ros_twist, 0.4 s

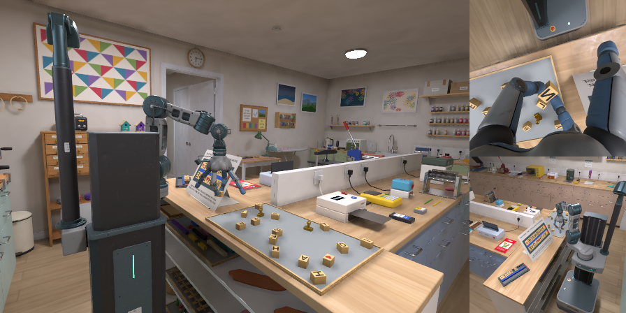R -183 -375 134, -1 -1 -100, 49 -87 1, 20, tips 0 -19 158, 114 0 146, 0 20 158, -114 0 146. Base. Camera -1026 184 417, 79 -60 -13, -60 -80 3

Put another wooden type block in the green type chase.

twist: {linear: {x: 0.263, y: 0.018, z: 0.045}, angular: {x: -0.01, y: 0.01, z: 0.43}}
gripper: {position: 0.005}
thumb: {thumb_x: 0.000, thumb_y: 0.000, thumb_z: 0.000}
index: {index_x: 0.000, index_y: 0.000, index_z: 0.000}
middle: {middle_x: 0.000, middle_y: 0.000, middle_z: 0.000}
ring: {ring_x: 0.000, ring_y: 0.000, ring_z: 0.000}
cmd_vel: {linear: {x: 0.000, y: 0.000}, angular: {z: 0.000}}
